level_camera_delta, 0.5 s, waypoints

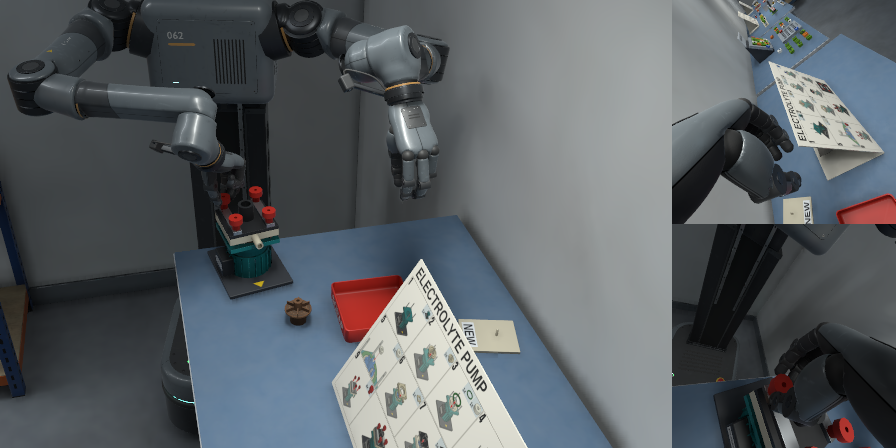R -218 890 1351, -1 100 1, 42 -1 91, 18, tips 17 31 123, 25 67 124, 6 66 124, -13 40 59. L 129 700 1105, 0 100 1, -34 -1 94, 24, tips 17 -26 124, 25 -67 124, 6 -67 124, -13 -41 66. Base. Camera 1066, 1 58 82, 100 -2 0

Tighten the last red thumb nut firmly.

R501500503499601501485t503523492i499489497m500490496r500501498 L500500500t500500500i500500500r500500499 B500500500
